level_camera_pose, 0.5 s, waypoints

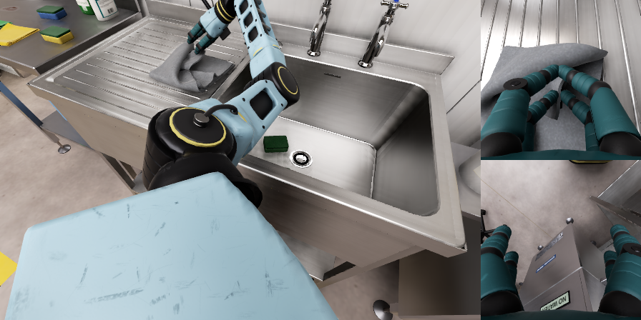R 426 267 -177, 0 100 0, -34 0 94, 112, tips 19 -66 131, 19 66 131, -19 66 131, -19 -66 131. L -143 333 711, -69 70 20, 42 16 90, 0, tips 18 2 132, 19 -8 132, -19 -9 132, -19 6 133. Camera 1301, 0 80 59, 100 0 0
R607567206500600500466500594112t500500500i500500500m500500500r500500500 L464583428431570520542516590000t500500500i500500500m500500500r500500500

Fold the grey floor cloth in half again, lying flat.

L463572427441574531549502587001t500485492i500523487m500523487r500476486
